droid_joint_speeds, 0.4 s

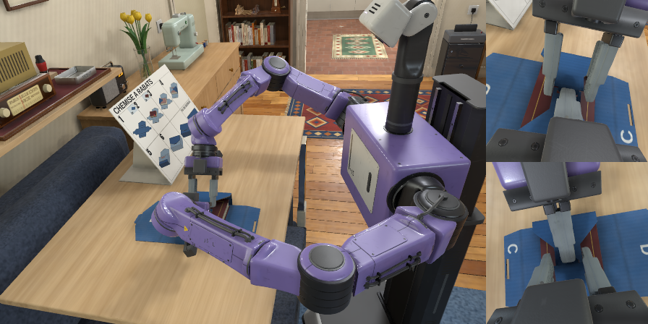R joints 119 29 65 90 -30 -59 -17, 557 0 74, 12 56 -82, 98 -21 0, 45. L joints 95 33 86 74 -14 -80 -49, 563 18 62, -17 -77 -62, -98 22 0, 0. Torso joints 567. Base. Camera 457 772 685, -2 -84 -54, -100 7 -7

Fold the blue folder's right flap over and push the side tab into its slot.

[0.03, -0.03, 0.01, -0.03, 0.04, -0.03, 0.02, 0.55, 0.00, 0.00, 0.00, 0.00, 0.00, 0.00, 0.00, 0.96, 0.000, 0.000, 0.000, 0.000]
